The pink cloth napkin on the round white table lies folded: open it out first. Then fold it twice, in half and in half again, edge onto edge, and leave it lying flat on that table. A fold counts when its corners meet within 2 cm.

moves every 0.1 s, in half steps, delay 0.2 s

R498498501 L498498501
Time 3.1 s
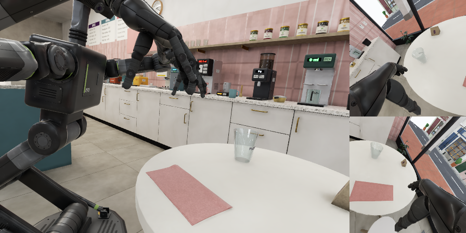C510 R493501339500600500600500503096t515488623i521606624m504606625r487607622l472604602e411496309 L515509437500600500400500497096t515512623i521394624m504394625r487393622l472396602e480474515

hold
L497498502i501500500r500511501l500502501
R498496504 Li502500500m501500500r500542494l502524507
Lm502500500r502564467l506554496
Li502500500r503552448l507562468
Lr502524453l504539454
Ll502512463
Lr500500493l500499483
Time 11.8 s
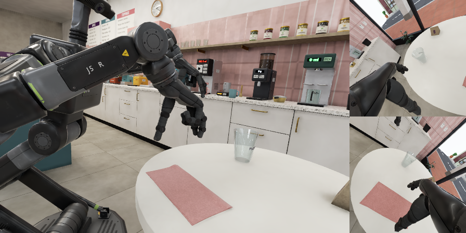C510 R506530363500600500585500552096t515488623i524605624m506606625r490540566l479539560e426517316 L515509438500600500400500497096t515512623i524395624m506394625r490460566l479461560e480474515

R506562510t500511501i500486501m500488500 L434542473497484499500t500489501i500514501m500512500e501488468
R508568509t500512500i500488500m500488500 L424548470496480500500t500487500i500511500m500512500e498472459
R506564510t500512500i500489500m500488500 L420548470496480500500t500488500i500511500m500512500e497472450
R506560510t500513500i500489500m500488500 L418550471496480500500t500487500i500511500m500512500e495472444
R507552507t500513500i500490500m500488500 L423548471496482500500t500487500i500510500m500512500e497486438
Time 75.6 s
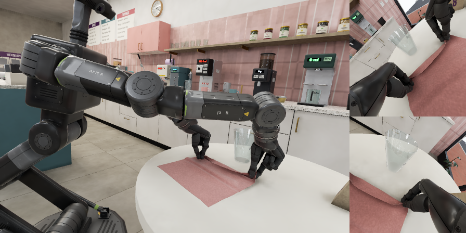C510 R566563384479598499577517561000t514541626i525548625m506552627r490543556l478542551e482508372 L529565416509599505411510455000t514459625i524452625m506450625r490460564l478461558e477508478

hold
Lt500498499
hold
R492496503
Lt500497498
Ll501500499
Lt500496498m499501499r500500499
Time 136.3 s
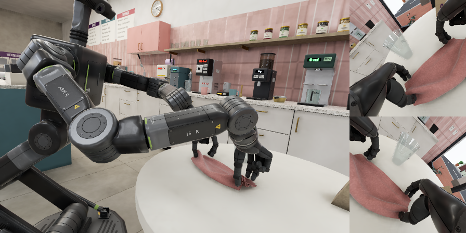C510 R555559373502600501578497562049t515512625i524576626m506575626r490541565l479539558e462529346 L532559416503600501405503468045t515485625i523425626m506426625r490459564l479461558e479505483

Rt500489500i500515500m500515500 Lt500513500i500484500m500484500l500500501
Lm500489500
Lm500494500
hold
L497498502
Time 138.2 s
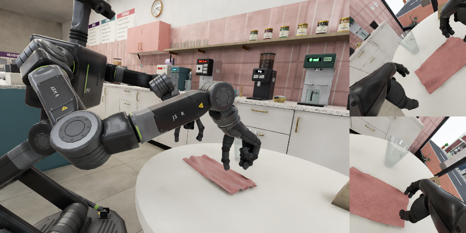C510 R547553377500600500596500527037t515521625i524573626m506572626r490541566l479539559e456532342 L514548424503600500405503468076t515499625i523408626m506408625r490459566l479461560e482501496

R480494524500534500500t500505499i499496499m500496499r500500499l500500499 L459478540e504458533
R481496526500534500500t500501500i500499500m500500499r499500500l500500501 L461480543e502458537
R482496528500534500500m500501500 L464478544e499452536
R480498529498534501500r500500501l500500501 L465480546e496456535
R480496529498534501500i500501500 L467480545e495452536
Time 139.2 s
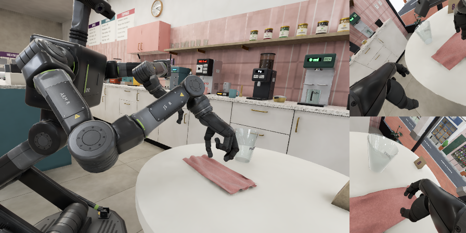C510 R538552390500600500594500466033t515523624i524571626m506571625r490541566l479539560e460539354 L496539446503600500405503468076t515499625i523408626m506408625r490459566l479461560e481479516

R480500536498534501500 L477486535e485458526
R479504542500534500500e521500541 L479486534e486468527
R481508545500532500500e531470516 L480488532
R484506543500528500500e548420479 L482488528
R484510534498526501500e550400471 L484490524
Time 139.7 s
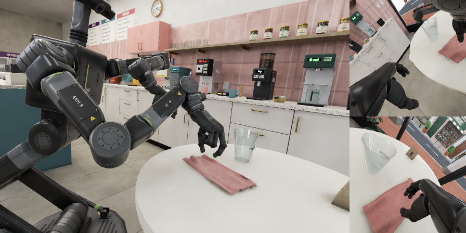C510 R532553401501600500578500437033t515523624i524571626m506571625r490541566l479539560e466538363 L490535456503600500405503468076t515499625i523408626m506408625r490459566l479461560e477470524

R481512531498528501500e544408491 L486492523
R480512536500532500500e543418516 L487490525
R481512541500530500500e538432530 L487490525
R484510534500526500500e528450534 L489492521
R489506524501518502500e517470527 L492496514
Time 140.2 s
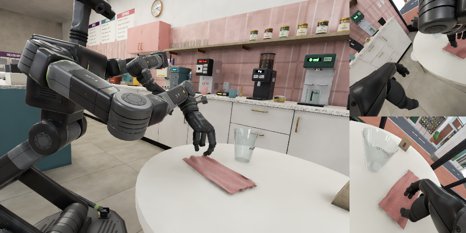C510 R528557411501600498558498418033t515523624i524571626m506571625r490541566l479539560e478514364 L486533462503600500405503468076t515499625i523408626m506408625r490459566l479461560e475469530

R495502510501508502500e509488514
R498498504
hold
hold
hold
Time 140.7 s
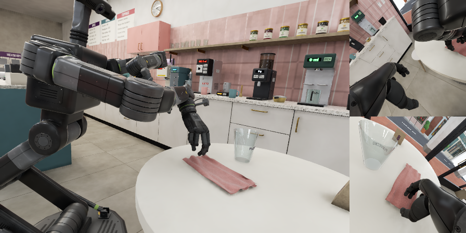C510 R526559415500600498548498412033t515523624i524571626m506571625r490541566l479539560e480510367 L485532465503600500405503468076t515499625i523408626m506408625r490459566l479461560e474468532

hold
hold
L499498498
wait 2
R496512498499500498500e499496498 L498498501
R496526493498500497500e501490497
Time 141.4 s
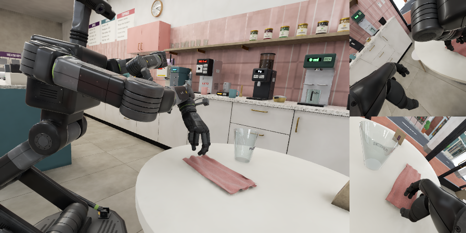C510 R526559415500600498548498413033t515523624i524571626m506571625r490541566l479539560e480510367 L485532464503600500405503468076t515499625i523408626m506408625r490459566l479461560e474468532

R497528495e502492499
R496524498e501498502
R497512499e501500502
hold
hold
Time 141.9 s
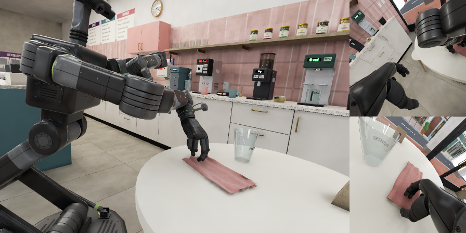C510 R526565414502600498548497413033t515523624i524571626m506571625r490541566l479539560e480509367 L485532465503600500405503468076t515499625i523408626m506408625r490459566l479461560e474468532

hold
R501502497t500505500i500494500m500496500
R501502494501500502500e501490497
R501502494i500494500m500496500e502484496
R502502492500502500500t500506500i500494500m500496501e503484498
R502502492t500506500i500494500m500496501e503486498
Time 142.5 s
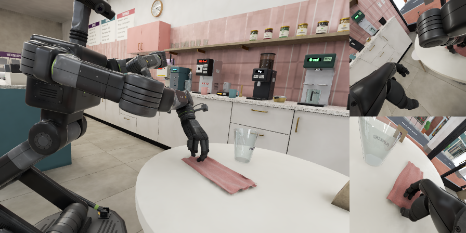C510 R526565414501600499549498413026t515525625i524565626m506567625r490541566l479539560e481507366 L485532465503600500405503468076t515499625i523408626m506408625r490459566l479461560e474468532

R502502492i500494500m500495500e502488499
R500502493t500507500i500494500m500494500e502488499
R500502493t500507500i500494500m500494500e502488499
R502502492t500508500i500493500m500494500e501494497
R502502492t500509499i500493500m500494500e499498498
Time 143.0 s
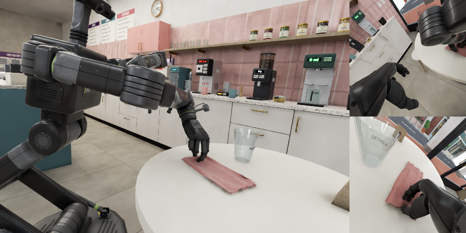C510 R527565413501600499548498412012t515530626i524556626m506558626r490541566l479539560e481503366 L485532465503600500405503468076t515499625i523408626m506408625r490459566l479461560e474469532

R500502493t500509499i500493499m500494500
R500502493t500509499i499494498m500494500
R500502493t500507499m500494499
R500502493t500509499m500495499
hold
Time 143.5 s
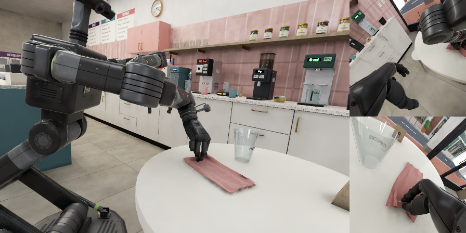C510 R528565411501600499548498412000t515537626i524549625m506551626r490541566l479539560e481502365 L485532465503600500405503468076t515499625i523408626m506408625r490459566l479461560e474468532

Rt501510497m500496498r500500499l500500499
Rt502517494i498494498m499493496r500500497l500500497
Rt502522492i497491497m499490495l501500497
Rr500500497
Rr500500497l501501498
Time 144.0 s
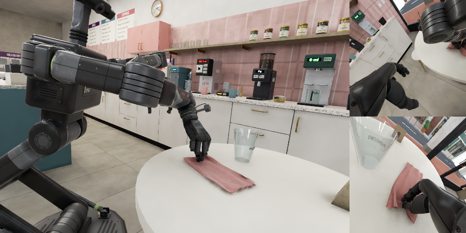C510 R528565411501600499548498412000t515538626i524549625m507550626r490541564l479539557e481502364 L485532465503600500405503468076t515499625i523408626m506408625r490459566l479461560e474468532

Rl501500498
Rr500500497l500500498
R500500500r500500497l500500498
R501486497501500502500l500500498
R501470494504498502500r500501497l500501498
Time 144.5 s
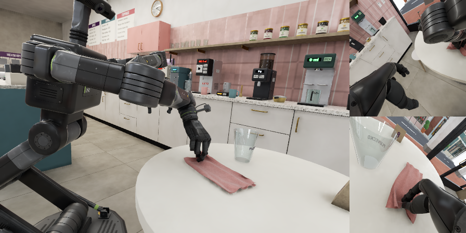C510 R528564411501600499548498412000t515538626i524549625m509550626r490540559l479540554e481502364 L485532465503600500405503468076t515499625i523408626m506408625r490459566l479461560e474468532

R504458491508498505500l500501498
R508456486510500505500
R510460482510500505500r499501499l500501499
R511466476510500505500r499501499l500501499
R513472475510500505500
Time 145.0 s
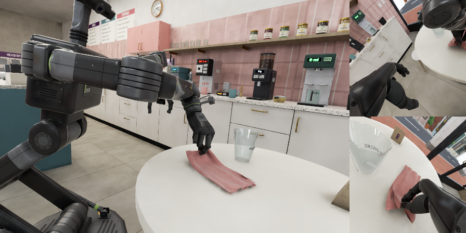C510 R530555408497600505548506413000t515538626i524549625m509550626r490541557l478541552e480498359 L485532465503600500405503468076t515499625i523408626m506408625r490459566l479461560e474468532

R509478478510500505500r500501499
R504486488
R501494497
L498498501
hold
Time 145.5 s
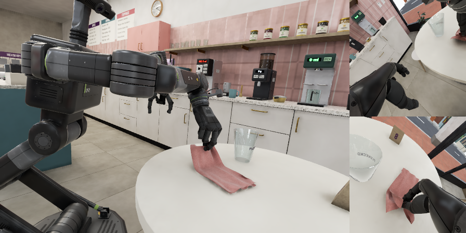C510 R532551403493599512548514413000t515538626i524549625m509550626r490543556l478542551e478496355 L485532465503600501405503468076t515499625i523408626m506408625r490459566l479461560e474468532

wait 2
R509488485496500498500
R521478470493502497500e500482496
R527478460e496480490
R526484455
R527488452499500498500
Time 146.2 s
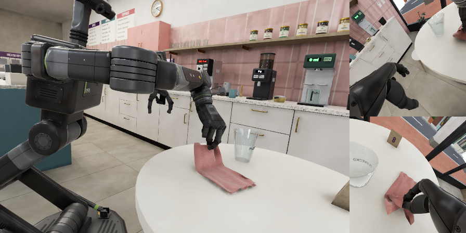C510 R537548397495599509547511413000t515538626i524549625m509550626r490543556l478542551e477493354 L485532465503600500405503468076t515499625i523408626m506408625r490459566l479461560e474468532

R525496454
R526506455
R524518459497500499500
R518524465
R514522473498500497500
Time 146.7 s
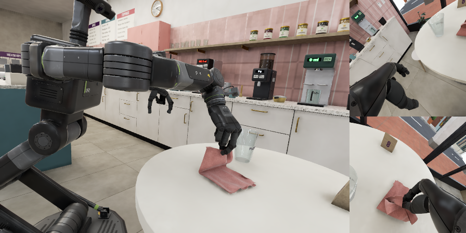C510 R544550384495600508548510413000t515538626i524549625m509550626r490543556l478542551e475494350 L485532464503600501405503468076t515499625i523408626m506408625r490459566l479461560e474468532

R508512486
R501502497
R498496501
hold
hold
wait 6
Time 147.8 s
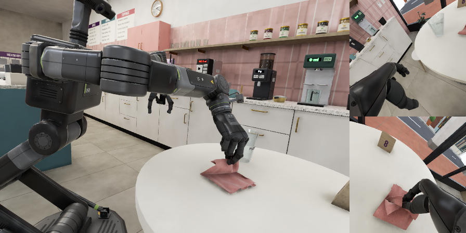C510 R546552381496600508548509413000t515538626i524549625m509550626r490543556l478542551e475495349 L485532464503600501405503468076t515499625i523408626m506408625r490459566l479461560e474468532

hold
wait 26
R503506493504500502500
R508514483505500504500
R509516480508500505500
R507516481508500505500
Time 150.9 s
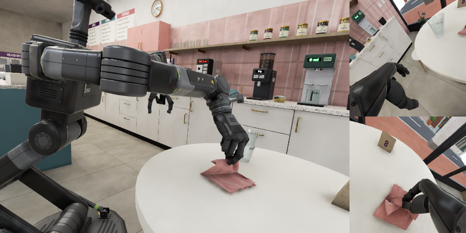C510 R547554380495599509548511413000t515538626i524549625m508550626r490543556l478542551e475496349 L485532464503600501405503468076t515499625i523408626m506408625r490459566l479461560e474468532

R505520482507500503500
R505520485507500503500
R503520486507500503500e499504498
R503518489506500501500
R500510493503500501500
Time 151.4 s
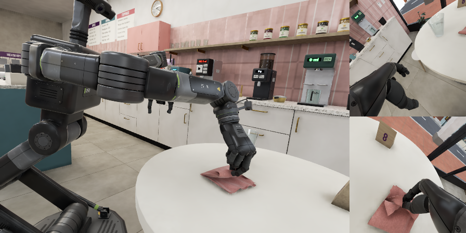C510 R549560375490598517547519414000t515538626i524549625m508550626r490543556l478542551e474498348 L485532464503600501405503468076t515499625i523408626m506408625r490459566l479461560e474468532

hold
R498496501
hold
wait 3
R498496501496500498500
R497496502493500497500t501516494i498496498m497495496r500500501l500500501
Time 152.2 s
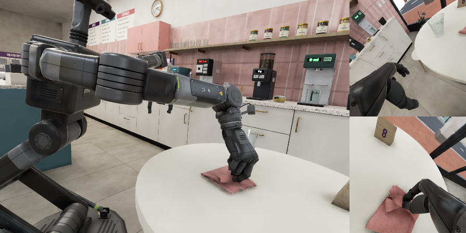C510 R549562374490598518547520414000t515538626i524549625m508550626r490543556l478542551e474499348 L485532464503600501405503468076t515499625i523408626m506408625r490459566l479461560e474468532

R498496504492500495500t500501498i501510502m499507499r500499504l500500503
R498496504492500495500t500488499i501516501m499516500r500498508l501497506
R497496502492500495500t500484499i500518500m499517499r500499505l501498504
R498496501492500495500t500484500i499515500m499515500l500499503
R498496501492500495500t500493500i499508499m499507500r500500502l500500502
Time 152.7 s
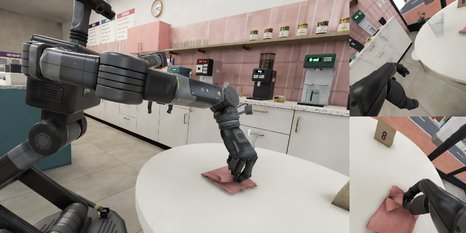C510 R549561374494599511548513413017t515531625i525562626m507563626r490541562l479539556e474499348 L485532464503600501405503468076t515499625i523408626m506408625r490459566l479461560e474468532

R497496502491500496500i500503499
R497496502491500496500i500500499r500500502l500500502
R499496503492500495500r500500502
R499496503492500495500
R497496502492500495500
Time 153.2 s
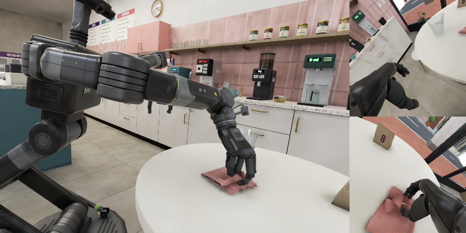C510 R549561374498600504548504412032t515524625i524570625m506570625r490541565l478540559e474499349 L485532464503600501405503468076t515499625i523408626m506408625r490459566l479461560e474468532

Rl501499501
hold
hold
R498478501499490498500t500494500i500505500m500505500
R498462501497482499500i500506500m500506500
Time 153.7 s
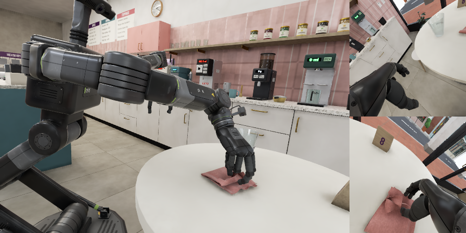C510 R549561374500600500548500412032t515524625i524570625m506570625r490541566l479539560e474499349 L485532464503600501405503468076t515499625i523408626m506408625r490459566l479461560e474468532

R497468502497474499500
R497488502498468501500
R497496502498464501500e485490476
R495498503497464499500
R493498504496464500500
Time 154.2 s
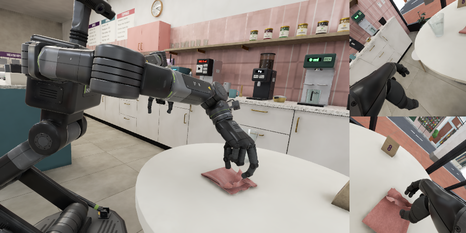C510 R549556374500600498566499425043t515518625i524576625m506576626r490541566l479539560e471495343 L485532464503600501405503468076t515499625i523408626m506408625r490459566l479461560e474468532

R492498505495464503500
R492496505494464501500
R492496505496466500500
R492498505497466502500
R492498505495466503500
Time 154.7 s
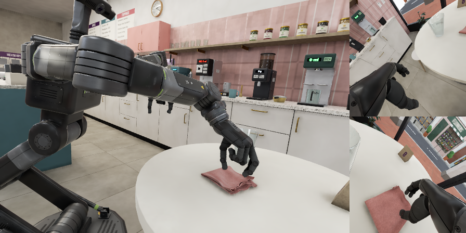C510 R547556375500600493589497455043t515518625i524576625m506576626r490541566l479539560e466495337 L485532464503600501405503468076t515499625i523408626m506408625r490459566l479461560e474468532

R492498505494468501500e487492487
R493496504496474500500
R495496503498484501500
R497498502
hold
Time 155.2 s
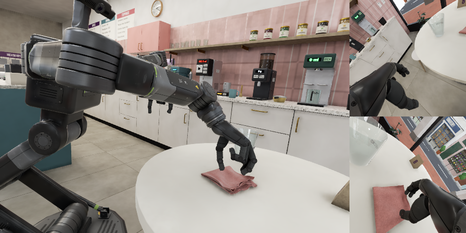C510 R546556376500599489598497480043t515518625i524576625m506576626r490541566l479539560e463493334 L485532464503600501405503468076t515499625i523408626m506408625r490459566l479461560e474468532

hold
R505490490493508493500
R512484478485514488500
R516482473480516487500
R518482472480518487500
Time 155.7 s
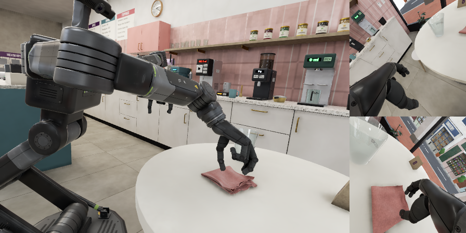C510 R548554372505598482596491474043t515518625i524576625m506576626r490541566l479539560e464493334 L485532464503600501405503468076t515499625i523408626m506408625r490459566l479461560e474468532

R518486472480518487500
R517490471478518488500
R515494472478518488500
R518498472479518489500
R518500472478520491500e525502532
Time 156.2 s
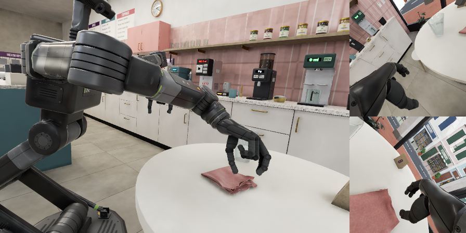C510 R553552364511593464589475462043t515518625i524576625m506576626r490541566l479539560e468494339 L485532464503600501405503468076t515499625i523408626m506408625r490459566l479461560e474468532

R518500472478520491500
R517498475479518489500
R516500473478520491500
R515502472479520492500
R516504473479520492500
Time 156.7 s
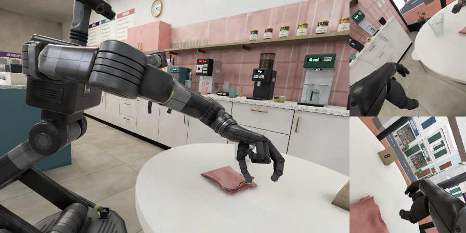C510 R558552355510582444578459453043t515518625i524576625m506576626r490541566l479539560e474496348 L485532464503600501405503468076t515499625i523408626m506408625r490459566l479461560e474468532

R519504474479520492500
R517504475479518492500
R512504478481516493500
R509504485485514495500
R505500492492508498500
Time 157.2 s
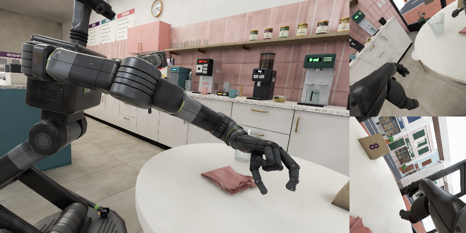C510 R563554346503569427565444449043t515518625i524576625m506576626r490541566l479539560e479502360 L485532464503600501405503468076t515499625i523408626m506408625r490459566l479461560e474468532

hold
R497496499
hold
R497496502502498499500t500505500i500498500m500497500
R495494510507490500500t500507500i500495500m500495500
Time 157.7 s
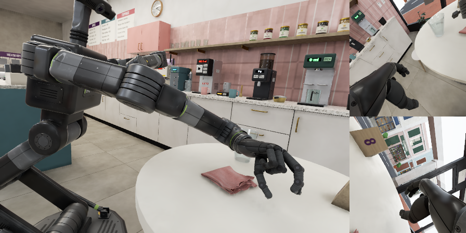C510 R564554345501567426564442449043t515518625i524576625m506576626r490541566l479539560e480504363 L485532464503600501405503468076t515499625i523408626m506408625r490459566l479461560e474468532

R493488519514480503500m500495500
R489486524518472505500t500504500i500496500m500495500e480468446
R488486526518470505500t500502500i500496500m500496500e476468447
R490490525519470507500t500504499i500499500m500498499l500500499e473474449
R490492525520470509500t500501500i500499500m500499500l500501500
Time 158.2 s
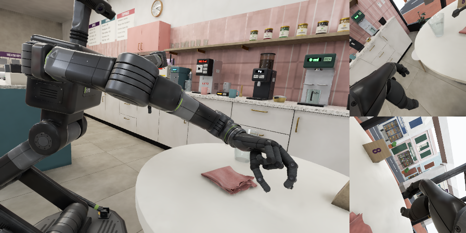C510 R562552351514577437577451458029t515525625i524569625m506569625r490541566l479539560e476498352 L485532464503600501405503468076t515499625i523408626m506408625r490459566l479461560e474468532

R490490525520470509500t500503499i500499500m500498499
R490492525520470509500t500507498i499496499m500496499r500500498l500500498
R491494522518470510500t500501500i500501500m501500500r500499500l500499500
R491494522518468510500t500497501i500500501
R491494522518470510500m500502501l500500501
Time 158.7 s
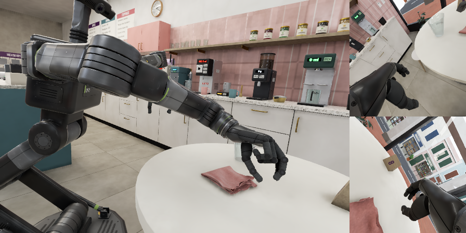C510 R560551359522588457590465475022t515530623i523568625m506567625r490540565l479539559e468494340 L485532464503600501405503468076t515499625i523408626m506408625r490459566l479461560e474468532

R491496522519470512500i500499500e481486477
R493496523517470513500
R494496520516470511500
R492502521516470514500
R493504519516470514500
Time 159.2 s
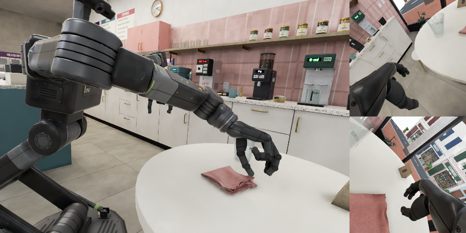C510 R559552365520595478598478497027t515526625i524568625m506568625r490540566l478539559e462491333 L485532464503600501405503468076t515499625i523408626m506408625r490459566l479461560e474468532

R493506519514470515500
R495510518512470516500
R495514518512470516500
R495514518512470516500
R493512516511474514500
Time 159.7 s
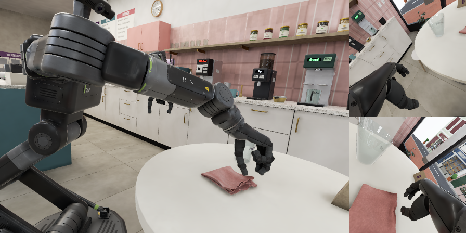C510 R557555370509599495597492524027t515526625i524568625m506568625r490540566l478539559e461490332 L485532464503600501405503468076t515499625i523408626m506408625r490459566l479461560e474468532

R495510515509480511500
R496504509504488507500e508502509
hold
hold
hold
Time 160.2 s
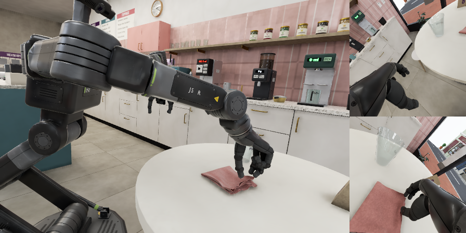C510 R557557373503600501593497536027t515526625i524568625m506568625r490540566l478539559e463491333 L485532464503600501405503468076t515499625i523408626m506408625r490459566l479461560e474468532

R497510499
R498520501
R500522500
R502516499
R502512499
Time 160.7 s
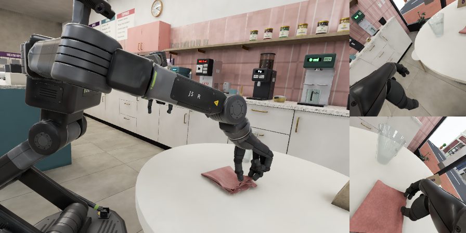C510 R557561373502600501594497535027t515526625i524568625m506568625r490540566l478539559e463493334 L485532464503600501405503468076t515499625i523408626m506408625r490459566l479461560e474468532

R502508499
R499506498
R499506498
hold
hold
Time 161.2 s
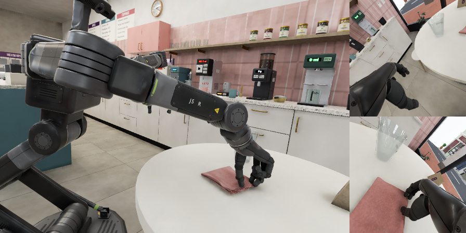C510 R557564372503600501594497535027t515526625i524568625m506568625r490540566l478539559e464495334 L485532464503600501405503468076t515499625i523408626m506408625r490459566l479461560e474468532

hold
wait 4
R499500503499500503500t499499500
R499500503499500506500
R498500501497500507500
R498500501497500507500
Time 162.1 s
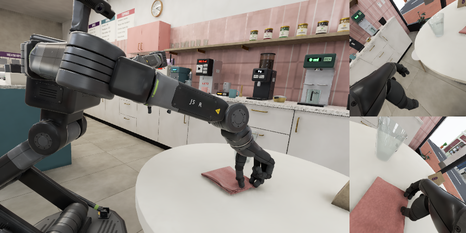C510 R557565372500600500594500535027t515526624i524568625m506568625r490540566l478539559e465495335 L485532464503600501405503468076t515499625i523408626m506408625r490459566l479461560e474468532

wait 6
Ri500501501
hold
hold
R498498501i501501500
R498494501
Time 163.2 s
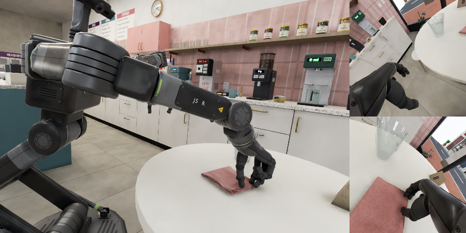C510 R557564372498600500594502535028t515525624i524568626m506568625r490540566l478539559e466495337 L485532464503600501405503468076t515499625i523408626m506408625r490459566l479461560e474468532

R498482501
R497472502
R494462501
R492458498i499499500
R491464496
R491472496
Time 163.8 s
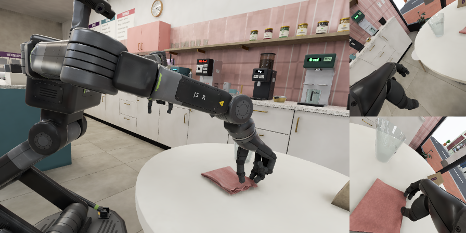C510 R556557371497600499593503535028t515525624i524568626m506568625r490540566l478539559e464492335 L485532464503600501405503468076t515499625i523408626m506408625r490459566l479461560e474468532

R493484500t500501500e498488497
hold
hold
hold
Rt500497500i500503500m500502500
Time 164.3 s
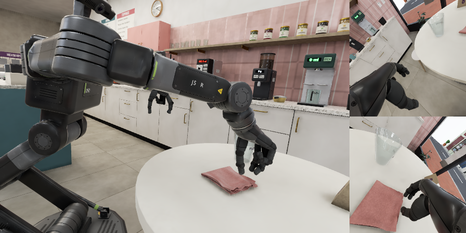C510 R555554371497600499594503535027t515526624i523568626m506568625r490540566l478539559e463490334 L485532464503600501405503468076t515499625i523408626m506408625r490459566l479461560e474468532

R497498502499498498500t500492500i500508500m500508500
R497500502t500486500i500513500m500513500
R496502500499498498500t500483500i500516500m500517500
R494502499499498498500t500482500i500518500m500518500
R494502499499496498500t500486500i500514500m500514500
R496502500497496499500
